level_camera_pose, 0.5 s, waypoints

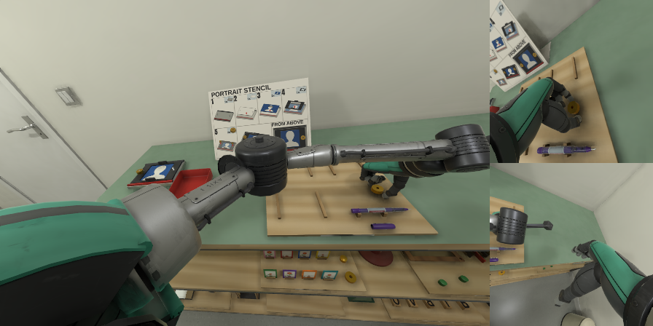R 433 167 111, 0 100 0, 65 0 76, 96, tips 15 -12 123, 21 106 124, 4 106 125, -13 107 122, -28 104 102. L 329 384 335, 0 100 0, 19 0 -98, 21, tips 15 -22 124, 16 -71 126, 6 -44 74, -10 -41 66, -21 -39 59. Base. Head 41 26. Camera 408, -8 58 81, 99 14 0
R608542278500600500565500576096t500500500i500500500m500500500r500500500l500500500 L582596334500600500519500402021t500500500i500500500m500500500r500500500l500500500 B500500500 E500500

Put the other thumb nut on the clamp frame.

L582596334500600500519500402010t500494500i500511500l501500500 E499500
